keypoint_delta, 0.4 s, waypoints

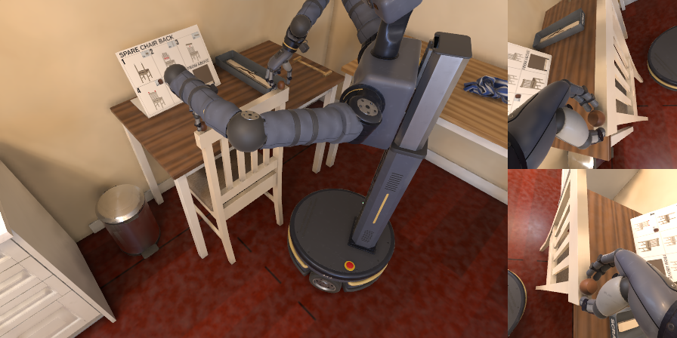R 94 670 1074, 19 98 4, -96 20 -18, 38, tips 15 20 124, 24 73 125, 6 73 125, -10 40 65, -22 39 58. L -191 670 828, -7 98 -19, -33 -21 -92, 38, tips 15 -20 124, 24 -74 126, 6 -73 125, -10 -41 65, -22 -40 57. Base. Camera 1641, -2 74 67, 100 2 0

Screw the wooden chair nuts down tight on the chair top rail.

R510500485458499571502501489t500500500m500501500r500500500l500500500 L480500498577501510495499498t500501500i500500500m500501500r500501502l500500501 B500500500
